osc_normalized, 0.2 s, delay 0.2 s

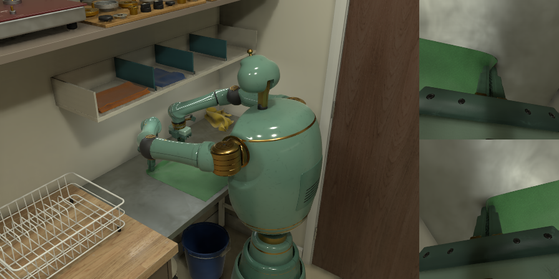R 603 -119 880, -1 -9 -100, -100 0 1, 3. L 586 117 880, -1 11 -99, 100 0 -1, 3. Base. Camera -638 1239 1919, 54 -69 -48, -79 -61 -1

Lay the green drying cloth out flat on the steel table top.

[0.008, 0.000, 0.004, 0.004, -0.005, 0.000, 0.91, 0.007, 0.002, 0.005, 0.000, 0.000, 0.000, 0.91, 0.000, 0.000, 0.000]
